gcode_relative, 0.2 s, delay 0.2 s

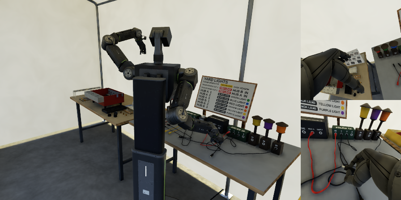R 147 -395 888, 41 29 -86, 52 -85 -4, 3, tips 15 25 91, 16 44 93, 6 37 53, -8 35 48, -18 33 43. L 478 306 1465, 0 0 -100, -100 0 0, 81, tips 13 10 103, 18 -89 104, 3 -90 105, -11 -90 102, -24 -88 86. Base. Camera -1211 -461 1570, 89 36 -28, 38 -92 0

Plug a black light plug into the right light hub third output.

T1 G91 G1 X8.5 Y-19.0 Z0.2 A1.3 B0.9 C-5.5 S0.0
